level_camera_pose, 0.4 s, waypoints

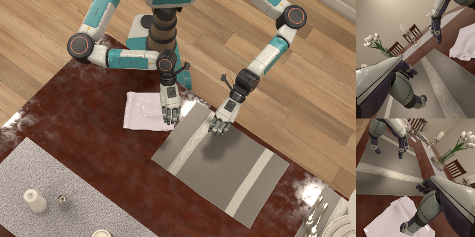R 148 1462 692, -6 100 -2, 31 0 -95, 93, tips 15 -9 122, 21 103 119, 4 104 123, -12 104 120, -28 101 99. L 330 1475 640, -13 97 -22, 53 25 81, 60, tips 15 -10 122, 21 -85 123, 4 -85 123, -12 -86 120, -28 -87 105. Camera 1557, 11 91 40, 99 -12 0
R537865423494600498531500405093t500500500i500500500m500500500r500500500l500500500 L583869410487597478553525581060t500500500i500500500m500500500r500500500l500500500

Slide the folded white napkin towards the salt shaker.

R538871423494600498528500404066t500518500i500485504m500483500r500484500l500489505 Lr500499500
